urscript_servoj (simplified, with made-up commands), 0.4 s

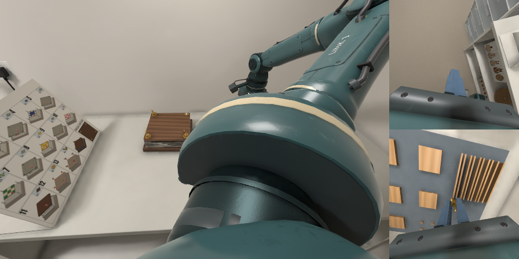R joints 41 128 -84 95 121 -56 -94, 115 -666 125, 0 0 -100, 80 -60 0, 13. L joints 95 67 -88 128 -103 83 62, 428 251 203, 37 -1 -93, -1 -100 0, 0. Torso joints 364. Base. Head -64 40. Camera 66 -76 522, 33 -69 -64, -90 -43 0
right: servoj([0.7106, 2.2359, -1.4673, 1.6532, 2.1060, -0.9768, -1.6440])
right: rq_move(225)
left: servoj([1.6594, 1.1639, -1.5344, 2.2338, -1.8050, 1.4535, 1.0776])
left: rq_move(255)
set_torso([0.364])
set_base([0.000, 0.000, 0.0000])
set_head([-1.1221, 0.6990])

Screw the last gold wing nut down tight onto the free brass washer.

right: servoj([0.6054, 2.0650, -1.2169, 1.5854, 2.0273, -1.0561, -1.4080])
right: rq_move(236)
left: servoj([1.6592, 1.1643, -1.5344, 2.2339, -1.8051, 1.4526, 1.0772])
set_base([0.000, 0.000, 0.0002])
